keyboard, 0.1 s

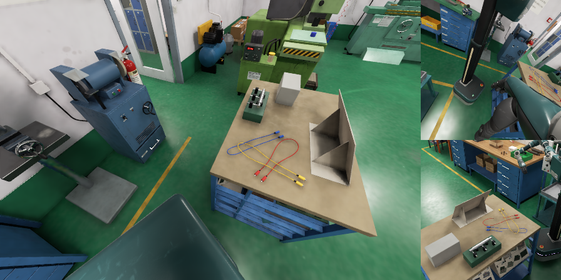R 433 495 -313, -11 98 -14, -78 0 63, 96, tips 15 -12 123, 21 106 124, 4 106 125, -13 107 122, -28 104 102. Base. Head 49 51. Camera 689, 0 77 63, 100 0 0

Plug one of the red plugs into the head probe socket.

B -2 26 -0.5
